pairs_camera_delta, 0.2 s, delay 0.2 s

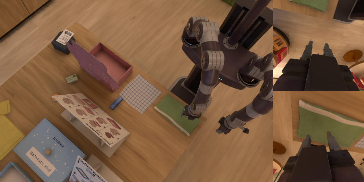R 319 156 1336, -4 36 93, -97 -23 4, 56. L 498 220 1270, -4 37 93, 63 -71 31, 40. Base. Camera 1355, 4 -37 -93

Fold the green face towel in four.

R: position x=+26 y=+36 z=-2 rotation rx=-0.7 ry=+6.3 rz=+15.2 grip=-2 | L: position x=+11 y=+15 z=-12 | base forward=+0 left=+0 turn_left=+0.0
